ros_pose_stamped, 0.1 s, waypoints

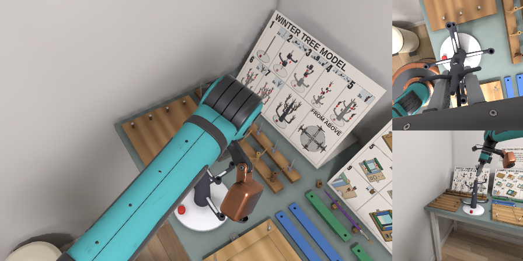R 467 -250 278, 21 12 -97, 48 -88 -1, 21. Base. Camera 66 -217 925, 58 -1 -81, -2 -100 0
pose: {position: {x: 0.4667, y: -0.2504, z: 0.2777}, orientation: {x: -0.962, y: -0.243, z: -0.120, w: 0.034}}
gripper: {position: 0.0209}
base: {forward: 0.0000, left: 0.0000, turn_left: 0.000}

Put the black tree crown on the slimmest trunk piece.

pose: {position: {x: 0.4566, y: -0.2522, z: 0.2757}, orientation: {x: -0.963, y: -0.241, z: -0.120, w: 0.031}}
gripper: {position: 0.0000}
